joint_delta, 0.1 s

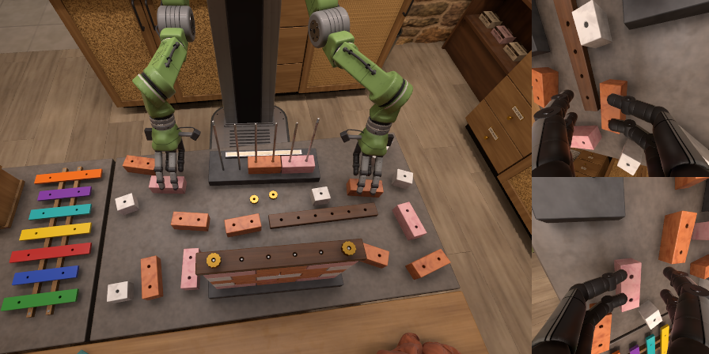R joints 2 -10 45 70 32 -103 34, 570 -218 64, 34 -2 -94, 94 -6 34, 51, tips 18 2 141, 18 69 147, -18 69 147, -18 2 139. L joints 18 4 39 59 40 -101 7, 603 330 63, 34 -4 -94, -93 11 -34, 48, tips 19 -10 135, 18 -74 147, -18 -74 147, -18 -9 133. Torso joints 730. Base. Camera 995 10 782, -48 5 -88, 5 100 2

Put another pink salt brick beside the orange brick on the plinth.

R500501496499497506497499t500500500i500500500m500500500r500500500 L500500500500500500500501t500500500i500500499m500500500r500499500 B500500500
